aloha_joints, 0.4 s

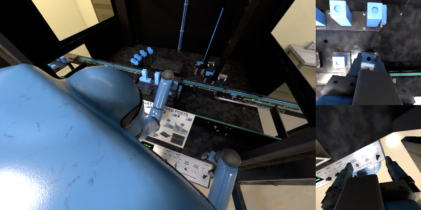R joints -25 0 115 -1 -110 10, 407 -67 113, 8 3 -100, 26 -97 0, 94. L joints 30 22 104 3 -106 -7, 545 467 227, 33 12 -94, 36 -93 0, 37. Torso joints 686. Base. Head 51 53. Camera 77 57 854, 38 47 -80, 77 -63 0
[0.518, 0.391, 1.808, 0.055, -1.846, -0.122, 0.39, -0.434, -0.005, 2.004, -0.013, -1.913, 0.168, 1.00, 0.686, 0.000, 0.000, 0.000, 0.884, 0.923]

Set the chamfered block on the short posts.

[0.497, 0.452, 1.774, -0.065, -1.857, 0.149, 0.00, -0.434, -0.005, 2.004, -0.013, -1.913, 0.167, 1.00, 0.686, 0.000, 0.000, 0.000, 0.884, 0.923]
